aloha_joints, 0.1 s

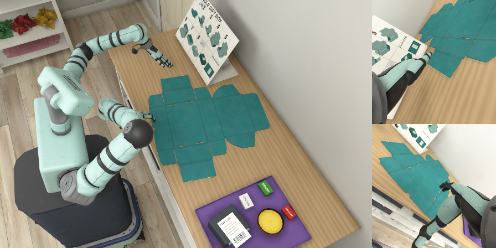R joints 140 29 -94 128 -123 91 -78, 338 52 995, 0 0 -100, 100 0 0, 81, tips 13 -31 89, 18 110 90, 3 111 91. L joints 32 73 -1 95 113 -98 22, 507 423 934, -15 0 -99, -90 41 14, 22, tips 47 -87 63, 22 -118 85, 4 -126 89. Torso joints 192. Base. Camera 297 -733 2202, 17 51 -84, 95 -30 1
[0.553, 1.274, -0.016, 1.660, 1.969, -1.707, 0.390, 0.27, 0.047, -0.087, 0.063, 0.022, -0.118, 0.085, 0.004, -0.126, 0.089, 2.446, 0.508, -1.636, 2.228, -2.155, 1.590, -1.355, 1.00, 0.013, -0.031, 0.089, 0.018, 0.110, 0.090, 0.003, 0.111, 0.091, 0.192, 0.000, 0.000, 0.000]

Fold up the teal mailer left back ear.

[0.758, 1.244, -0.169, 1.541, 2.022, -1.777, 0.283, 0.27, 0.046, -0.087, 0.062, 0.022, -0.120, 0.081, 0.004, -0.129, 0.086, 2.446, 0.508, -1.635, 2.229, -2.155, 1.590, -1.354, 1.00, 0.013, -0.031, 0.089, 0.018, 0.110, 0.089, 0.003, 0.111, 0.091, 0.193, 0.000, 0.000, 0.000]
